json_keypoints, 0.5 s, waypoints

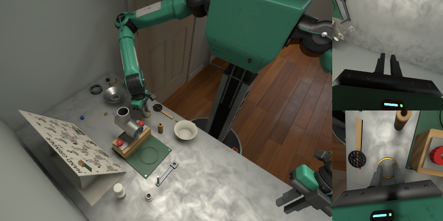R 457 -266 62, -7 19 -98, 94 33 0, 27. L 581 396 306, 40 -22 -89, 2 97 -23, 15. Base. Camera 890 218 864, -50 -39 -77, -63 77 2
{"right": {"points": [464.7, -288.6, 179.6, 434.6, -273.4, 62.1, 478.6, -258.0, 62.1]}, "left": {"points": [532.3, 421.9, 412.3, 581.1, 412.9, 301.7, 580.3, 378.9, 309.6]}, "base": [0.0, 0.0, 0.000]}

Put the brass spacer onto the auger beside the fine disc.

{"right": {"points": [449.2, -265.3, 150.7, 416.3, -250.6, 33.4, 465.0, -233.2, 33.3]}, "left": {"points": [532.4, 421.8, 412.3, 581.2, 413.0, 301.6, 580.4, 378.9, 309.5]}}
